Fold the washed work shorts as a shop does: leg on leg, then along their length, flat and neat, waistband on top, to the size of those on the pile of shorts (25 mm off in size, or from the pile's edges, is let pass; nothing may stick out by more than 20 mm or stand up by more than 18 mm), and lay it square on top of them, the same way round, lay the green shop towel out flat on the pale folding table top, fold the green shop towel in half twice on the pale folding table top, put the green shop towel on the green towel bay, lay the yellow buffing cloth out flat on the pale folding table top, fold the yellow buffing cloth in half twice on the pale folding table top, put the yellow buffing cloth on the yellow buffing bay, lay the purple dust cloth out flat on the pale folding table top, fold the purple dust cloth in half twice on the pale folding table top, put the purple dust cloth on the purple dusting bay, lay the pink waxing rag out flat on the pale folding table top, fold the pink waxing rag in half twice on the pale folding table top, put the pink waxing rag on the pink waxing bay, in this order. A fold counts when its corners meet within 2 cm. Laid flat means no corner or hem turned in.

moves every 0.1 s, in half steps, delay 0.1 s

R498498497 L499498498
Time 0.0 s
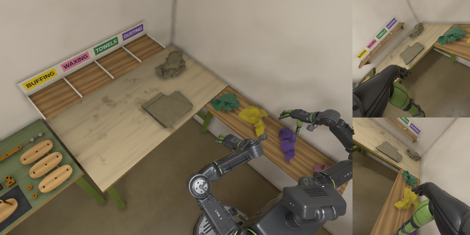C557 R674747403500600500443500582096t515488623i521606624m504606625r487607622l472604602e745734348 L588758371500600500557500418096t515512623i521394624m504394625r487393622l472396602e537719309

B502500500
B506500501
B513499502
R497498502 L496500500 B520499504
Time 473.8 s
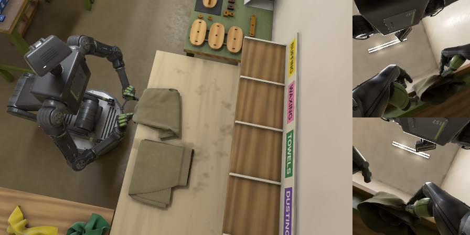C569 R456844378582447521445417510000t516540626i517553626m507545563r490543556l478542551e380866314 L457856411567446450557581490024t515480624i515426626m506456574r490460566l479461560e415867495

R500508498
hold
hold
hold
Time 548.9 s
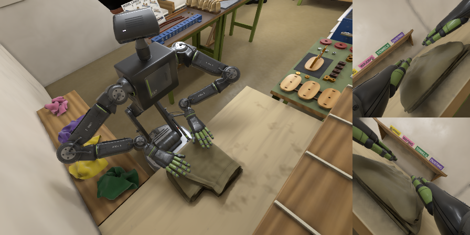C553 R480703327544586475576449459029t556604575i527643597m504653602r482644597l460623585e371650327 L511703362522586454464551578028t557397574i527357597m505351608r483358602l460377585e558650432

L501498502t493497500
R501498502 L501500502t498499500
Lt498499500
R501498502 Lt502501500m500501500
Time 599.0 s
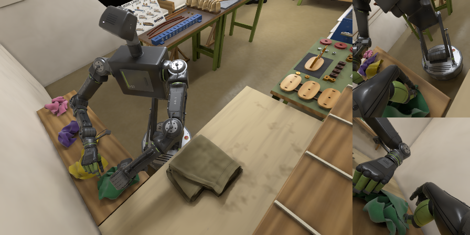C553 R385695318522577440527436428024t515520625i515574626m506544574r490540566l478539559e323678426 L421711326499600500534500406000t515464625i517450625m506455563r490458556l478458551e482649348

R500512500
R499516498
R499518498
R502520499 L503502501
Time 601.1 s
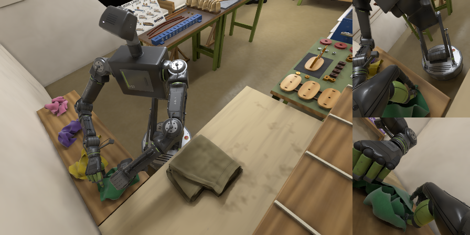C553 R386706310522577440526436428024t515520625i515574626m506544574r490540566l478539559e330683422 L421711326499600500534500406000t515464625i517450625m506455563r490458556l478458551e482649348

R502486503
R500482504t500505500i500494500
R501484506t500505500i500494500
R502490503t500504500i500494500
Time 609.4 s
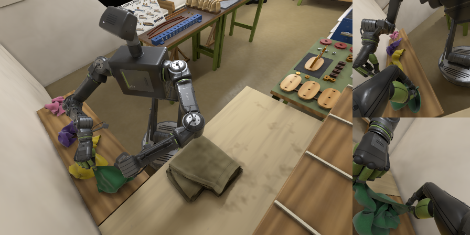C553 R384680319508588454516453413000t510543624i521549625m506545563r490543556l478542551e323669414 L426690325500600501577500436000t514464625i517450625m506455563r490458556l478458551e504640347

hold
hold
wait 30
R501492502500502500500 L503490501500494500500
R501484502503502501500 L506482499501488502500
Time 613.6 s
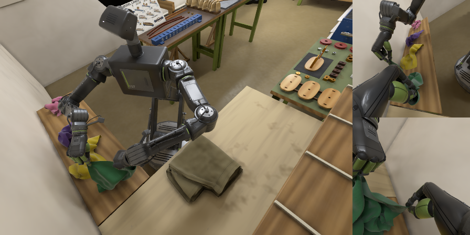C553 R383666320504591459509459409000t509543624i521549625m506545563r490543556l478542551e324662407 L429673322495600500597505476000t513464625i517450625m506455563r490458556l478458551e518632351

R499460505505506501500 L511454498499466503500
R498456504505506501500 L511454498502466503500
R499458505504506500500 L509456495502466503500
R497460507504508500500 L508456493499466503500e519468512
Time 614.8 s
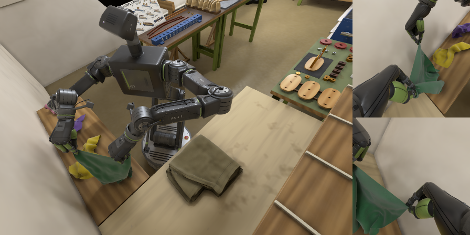C553 R381642323498595468495468405000t509543624i521549625m506545563r490543556l478542551e328646395 L433646318490599493588512547000t513464625i517450625m506455563r490458556l478458551e529615358

R495458508503506501500 L507452496495466503500
R495458508503508501500 L507450496495466503500
R495456508502508499500 L510450497497466502500e493464509
R492454507502508499500 L510450497498466504500
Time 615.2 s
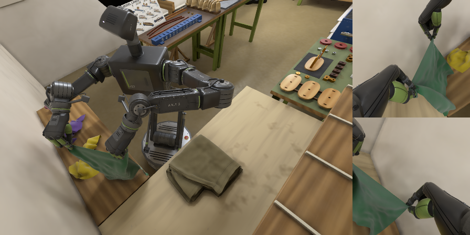C553 R381632324497595470490470405000t509543624i521549625m506545563r490543556l478542551e330639391 L435635316490599486570517569000t512464625i517450625m506455563r490458556l478458551e529607360

R490456511503508501500 L511450496495466503500
R488458512503508501500e501464495 L513452495495466503500
R486458511503508501500e497456502 L513452495495464503500e485466506
R483458510503508501500e494450506 L513454495497464502500
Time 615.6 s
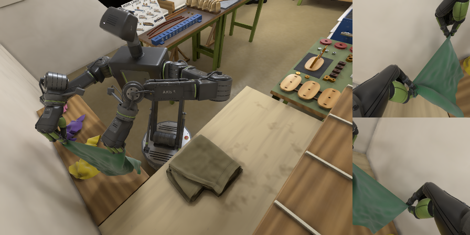C553 R380625326496596471486471405000t510543624i521549625m506545563r490543556l478542551e331634390 L436626315490598482554521582000t511463625i517450625m506455563r490458556l478458551e527602361

R484454507503508501500e492444510 L513450495497464502500
R484462505503508501500e493448511 L512458493497464502500
R485462506503508501500e494450513 L512458493497466502500
R485460506503508501500e495450515 L513458495496470500500
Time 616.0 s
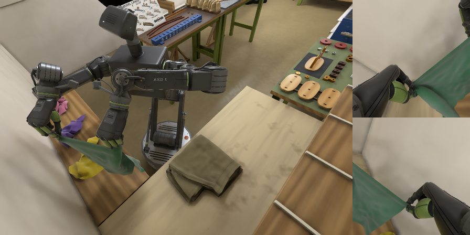C553 R379616326495596473481473406000t515542625i522552626m506545563r490543556l478542551e331623391 L437616314493597477531524592000t511463625i518450625m506455563r490458556l478458551e523594362

R485470506 L511468496497474499500
R487478505501506502500e496474512 L511474496498480501500t506485496
L511486496500488500500
R488496503 L514496496i502513495
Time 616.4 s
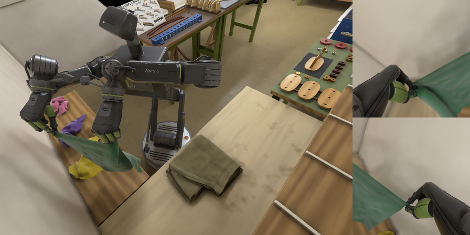C553 R378610327494596474478474406000t518540625i522552626m506545563r490543556l478542551e331613393 L437610314495596474517526595000t510462625i518450625m506455563r490458556l478458551e517589364

hold
Lt506485495
Lt506486496i498512495
R493500504
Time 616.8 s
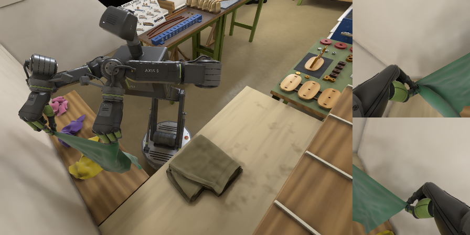C553 R378610327494597475477474406000t518541625i522552626m506545563r490543556l478542551e331613393 L438610313496597474516526595000t510459624i522452625m506455563r490458556l478458551e517589364

hold
hold
Li498513494
hold
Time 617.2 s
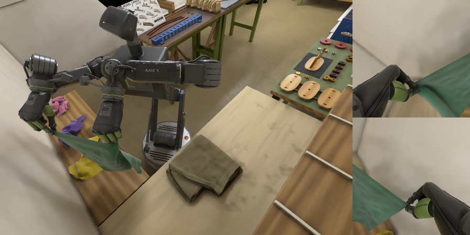C553 R377610327494597475477474406000t518541625i522552626m506545563r490543556l478542551e331613393 L438610313496597474516526595000t510459624i521452625m506455563r490458556l478458551e517589364

hold
Lt506488496
hold
hold
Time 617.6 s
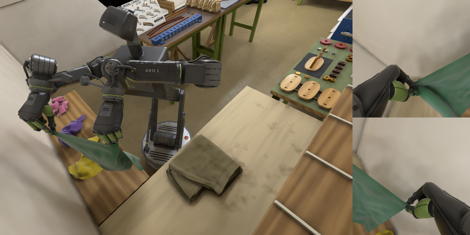C553 R377610327494597475477474406000t517541625i521552626m506545563r490543556l478542551e331613393 L438610313496597474516526595000t510458624i521451625m506455563r490458556l478458551e518589364

hold
hold
hold
hold
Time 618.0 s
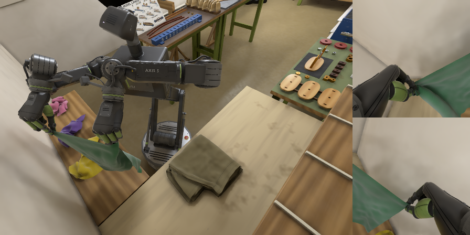C553 R377610327494597475477474406000t517541625i521552626m506545563r490543556l478542551e331613393 L438610313496597474516526595000t510458624i521451625m506455563r490458556l478458551e518589364

hold
hold
hold
hold
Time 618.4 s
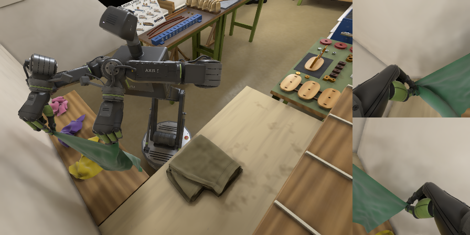C553 R377610327494597475477474406000t517541625i521552626m506545563r490543556l478542551e331613393 L438610313496597474516526595000t510458624i521451625m506455563r490458556l478458551e518589364

hold
hold
hold
hold
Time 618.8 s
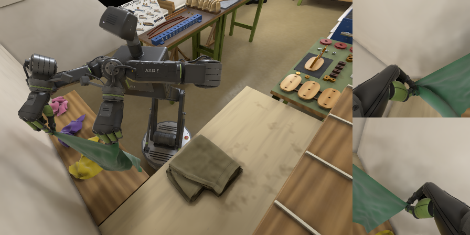C553 R377610327494597475477474406000t517541625i521552626m506545563r490543556l478542551e331613393 L438610313496597474516526595000t510458624i521451625m506455563r490458556l478458551e518589364

hold
hold
R499500503501500497500 L500500500501502502500
R499500503500500496500 L499500498500506504500
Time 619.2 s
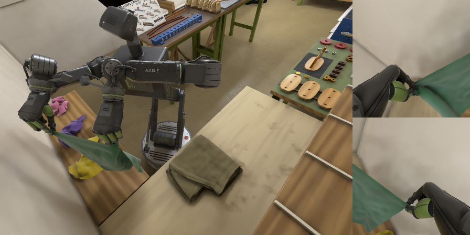C553 R377610327494597475477474406000t517541625i521552626m506545563r490543556l478542551e331613393 L438610313496597474516526595000t510458624i521451625m506455563r490458556l478458551e518589364

R501500502499498494500 L499500498501508506500
L499500498503508505500
R501498502500500496500 L499502498503508505500
R503498501499500494500 L499500498501508506500
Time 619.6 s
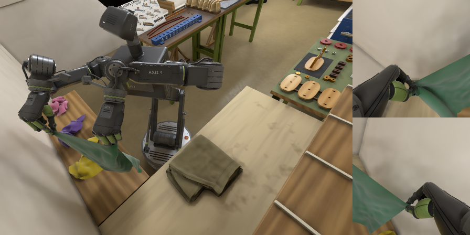C553 R377610327498597474477475406000t517541625i521552626m506545563r490543556l478542551e330614394 L437610312491597476519526595000t510458624i521451625m506455563r490458556l478458551e519591363

hold
hold
hold
hold
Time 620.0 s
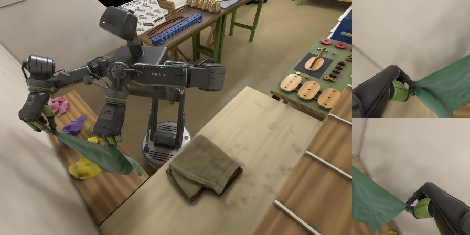C553 R378610327500597474476475406000t516541625i521551626m506545563r490543556l478542551e330615394 L437610312488596476522526594000t510458624i521451625m506455563r490458556l478458551e521592363

hold
R499498503 L499498503
L498498504
hold
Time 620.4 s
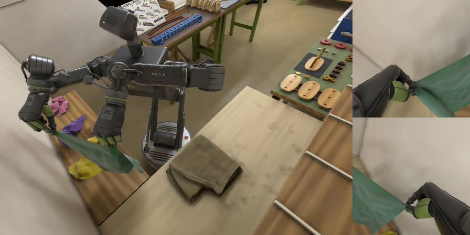C553 R378610327500597474476475406000t516541625i521551626m506545563r490543556l478542551e330615394 L437610312488596476522526594000t509458624i521451625m506455563r490458556l478458551e520592363

hold
hold
hold
hold
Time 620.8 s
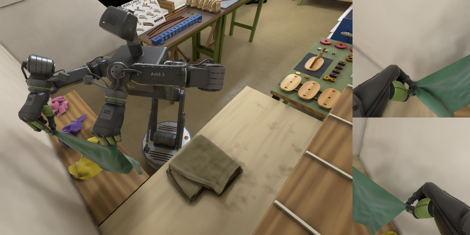C553 R378610327500597474476475406000t516541625i521551626m506545563r490543556l478542551e330615394 L437610312488596476522526594000t509458624i521451625m506455563r490458556l478458551e520592363

hold
hold
hold
hold
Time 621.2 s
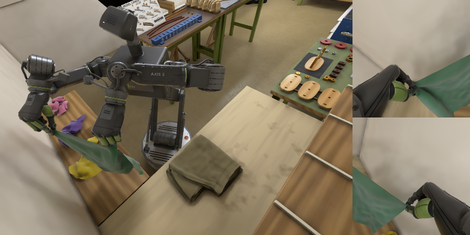C553 R378610327500597474476475406000t516541625i521551626m506545563r490543556l478542551e330615394 L437610312488596476522526594000t509458624i521452625m506455563r490458556l478458551e520592363

hold
hold
hold
hold
hold
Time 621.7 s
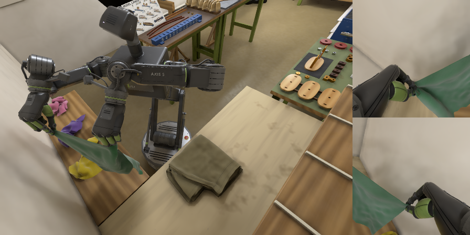C553 R378610327500597474476475406000t516541625i521551626m506545563r490543556l478542551e330615394 L437610312488596476522526594000t509458624i521452625m506455563r490458556l478458551e520592363

hold
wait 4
B499502504
B496505511
B492509521
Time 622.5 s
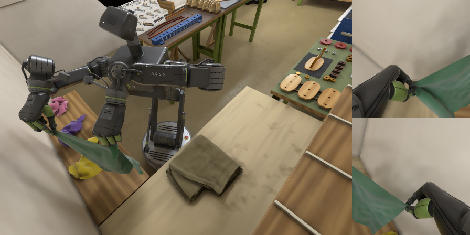C553 R380610326501597474478475406000t516541625i521551626m506545563r490543556l478542551e331615393 L439610312488596476520526595000t509458624i521452625m506455563r490458556l478458551e523592365

B488512531
B484516541
B481520549
B478523558
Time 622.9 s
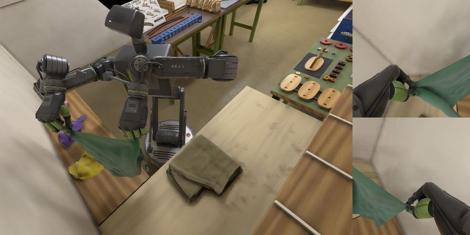C553 R398610326503597474487475404000t516541625i521551626m506545563r490543556l478542551e341615388 L459610317491596475511526596000t509458624i521452625m506455563r490458556l478458551e534592375

B476525564
B474527569
L500498504500502500500 B471529573
L500498504 B469530577
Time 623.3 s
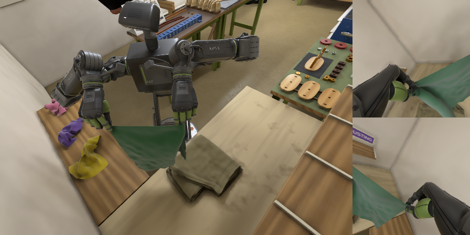C553 R436610328508597475506475403000t516541625i521551626m506545563r490543556l478542551e367615378 L497610332496596474492526596000t509458624i521452625m506455563r490458556l478458551e558592402

B469530580
B469531581
B468531582
B468531580
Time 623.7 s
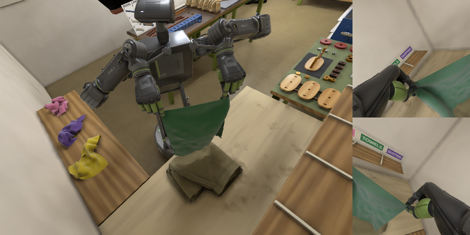C553 R486610345514597478532475409000t515541625i521551626m506545563r490543556l478542551e409615374 L544610365502596474467526591000t509458624i521452625m506455563r490458556l478458551e586592454

B470529576
B472528573
B474527569
B476525562
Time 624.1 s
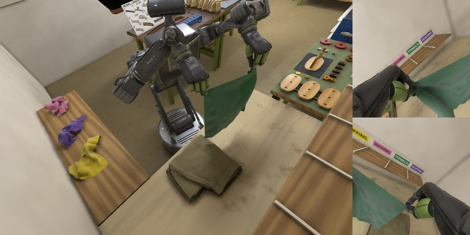C553 R518610365518597481549475417000t514541625i521550626m506545563r490543556l478542551e434615378 L571610396507596474450526583000t509458624i521452625m506455563r490458556l478458551e594592486

B479522555
B482518547
B485516539
B489512530
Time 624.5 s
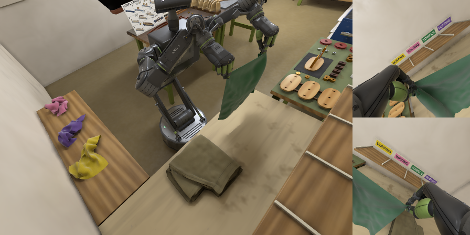C553 R541610386521597484562475425000t514541625i521550626m506545563r490543556l478542551e457615385 L588610424511596476437526574000t509458624i521452625m506455563r490458556l478458551e596592519

B493508520
B496504510
hold
hold
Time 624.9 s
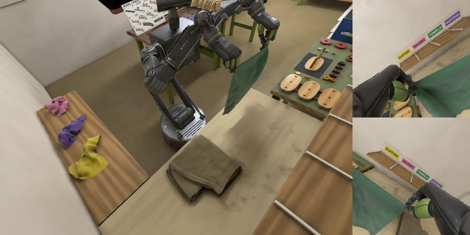C553 R548610393522597486565475429000t514541625i521550626m506545563r490543556l478542551e465615389 L593610434513596477434526570000t509458624i521452625m506455563r490458556l478458551e596592531

hold
hold
hold
hold
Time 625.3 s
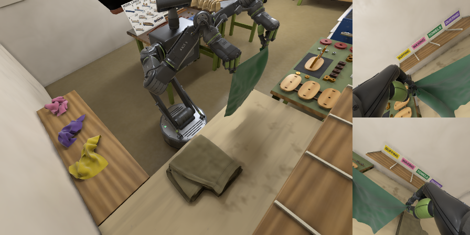C553 R547610392522597486565475429000t514541625i521550626m506545563r490543556l478542551e465615389 L592610433513596477434526570000t509458624i521452625m506455563r490458556l478458551e596592531

hold
hold
hold
hold
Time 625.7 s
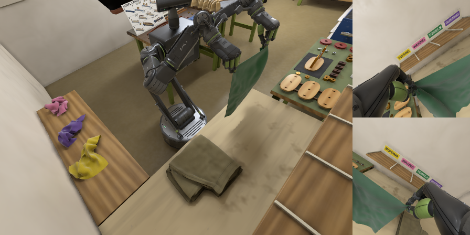C553 R547610392522597486565475429000t514541625i521550626m506545563r490543556l478542551e465615389 L592610433513596477434526570000t509458624i521452625m506455563r490458556l478458551e596592532

hold
hold
hold
hold
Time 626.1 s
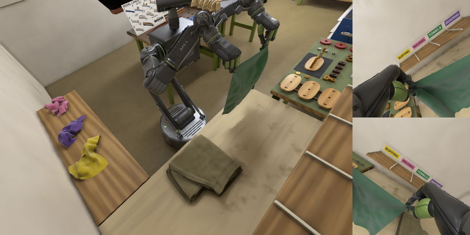C553 R547610392522597486565475429000t514541625i521550626m506545563r490543556l478542551e465615389 L592610433513596477434526570000t509458624i521452625m506455563r490458556l478458551e596592532

hold
hold
hold
hold
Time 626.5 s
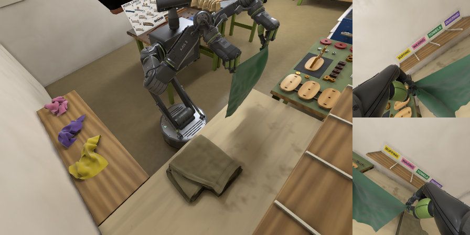C553 R547610392522597486565475429000t514541625i521550626m506545563r490543556l478542551e465615389 L592610433513596477434526570000t509458624i521452625m506455563r490458556l478458551e596592531

hold
hold
hold
hold
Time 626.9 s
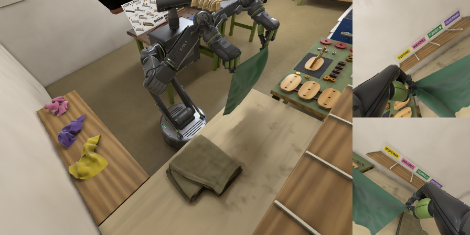C553 R547610392522597486565475429000t514541625i521550626m506545563r490543556l478542551e465615389 L592610433513596477434526570000t509458624i521452625m506455563r490458556l478458551e596592531

hold
hold
hold
hold
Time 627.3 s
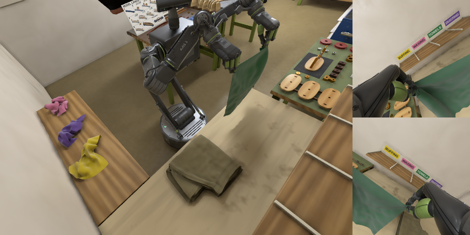C553 R547610392522597486565475429000t514541625i521550626m506545563r490543556l478542551e465615389 L592610433513596477434526570000t509458624i521452625m506455563r490458556l478458551e596592531

hold
hold
hold
hold
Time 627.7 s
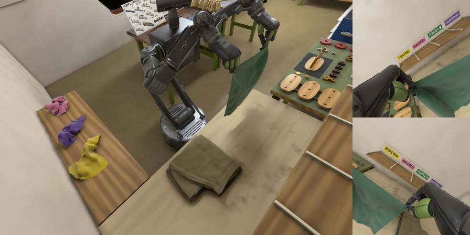C553 R547610392522597486565475429000t514541625i521550626m506545563r490543556l478542551e465615389 L592610433513596477434526570000t509458624i521452625m506455563r490458556l478458551e596592531

hold
hold
hold
hold
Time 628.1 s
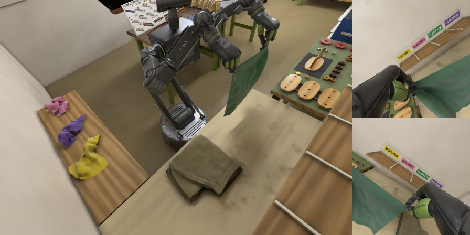C553 R547610392522597486565475429000t514541625i521550626m506545563r490543556l478542551e465615389 L592610433513596477434526570000t509458624i521452625m506455563r490458556l478458551e596592531

hold
hold
hold
hold
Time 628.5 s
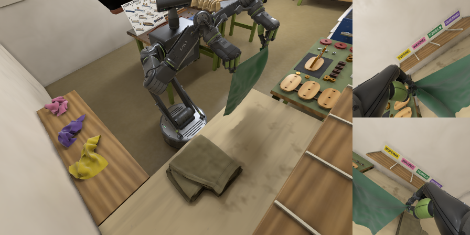C553 R547610392522597486565475429000t514541625i521550626m506545563r490543556l478542551e465615389 L592610433513596477434526570000t509458624i521452625m506455563r490458556l478458551e596592531

hold
hold
hold
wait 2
R500496504 L498506501496500505500
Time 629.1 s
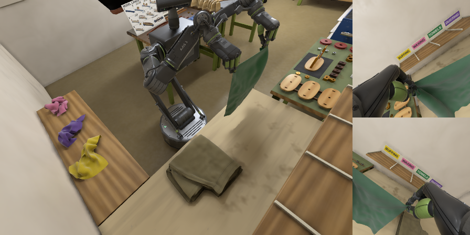C553 R547610392522597486565475429000t514541625i521550626m506545563r490543556l478542551e465615389 L592610433513596477434526570000t509458624i521452625m506455563r490458556l478458551e596592531

R503494505 L498516501493502511500
R506492506501498497500 L497524499490502518500
R507490508 L496530498487502522500
R510488508503498498500 L493536497485502525500
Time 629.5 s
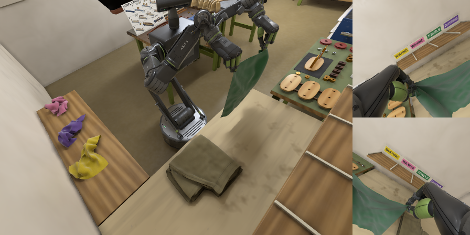C553 R548609393523596486566474429000t514541625i521550626m506545563r490543556l478542551e466615389 L592614433503596471432523570000t509458624i521452625m506455563r490458556l478458551e598595533

R510488508503498498500 L492538495483504526500
R509488511502498496500 L492542495483504526500
R509490511501498497500 L492542495483504526500
R508490509501498497500 L492544495484504528500
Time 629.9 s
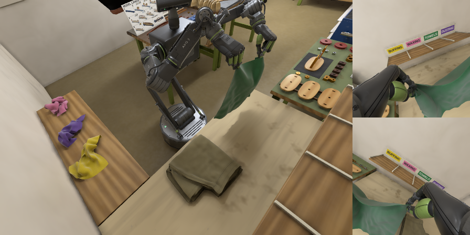C553 R551607395525596489566475430000t513541625i521550626m506545563r490543556l478542551e469613390 L589624431482589459430517569000t509458624i521452625m506455563r490458556l478458551e603607539

R508490509502498496500 L492544495484502528500e512542523
R510488508502498496500 L492542495482502529500
R510488508 L492542495481504527500
R510488508501498497500 L494544494483504526500
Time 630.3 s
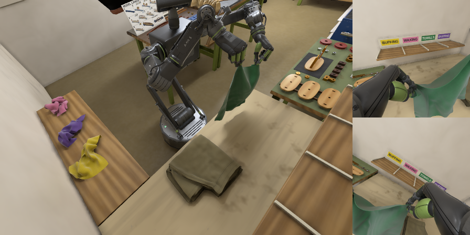C553 R554605397527596490567474430000t513541625i521550626m506545563r490543556l478542551e470613391 L588633429465579450428511569000t509458624i521452625m506455563r490458556l478458551e605614543

R510488508502496496500 L493546492484502528500
R510490508 L490544492484502528500
R509490507503498498500 L489542493483504526500
R506490506503498498500 L490540494482504525500e501534513
